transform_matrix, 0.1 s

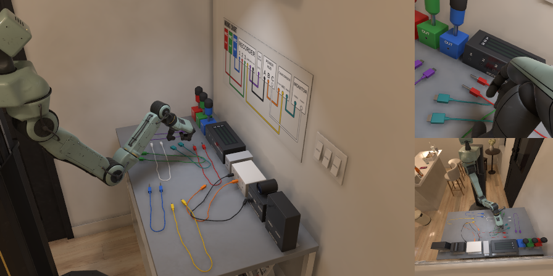R 533 483 901, -16 25 -96, 94 32 -8, 31, tips 21 22 130, 22 91 132, 8 53 89, -13 48 79. Base. Camera 612 -1149 1894, 3 85 -52, 100 -4 -1
matrix: -0.290 0.943 -0.161 0.533 0.913 0.323 0.249 0.483 0.287 -0.075 -0.955 0.901; gripper: 0.031; thumb: 0.021 0.022 0.130; index: 0.022 0.091 0.132; middle: 0.008 0.053 0.089; ring: -0.013 0.048 0.079
base: 0.000 0.000 0.000

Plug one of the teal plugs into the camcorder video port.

matrix: -0.411 0.882 -0.230 0.516 0.858 0.459 0.229 0.504 0.308 -0.103 -0.946 0.900; thumb: 0.021 0.021 0.130
